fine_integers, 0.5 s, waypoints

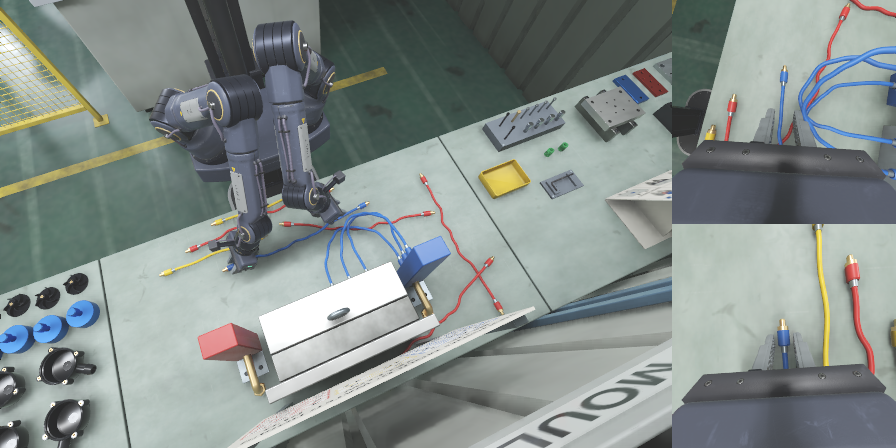R 445 -221 15, 2 -50 -86, -100 -4 0, 26. L 428 134 99, -7 50 -86, 99 13 0, 26. Base. Camera 821 -53 1019, -35 16 -92, 39 92 1
44501,-22109,1541,19631,-18911,5302,2611,42786,13402,9913,-17789,-20343,-4787,2614,0,0,0

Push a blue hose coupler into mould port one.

44486,-22144,1624,19682,-18961,5225,15,42797,13402,9912,-17789,-20342,-4784,2614,-22,-4,1
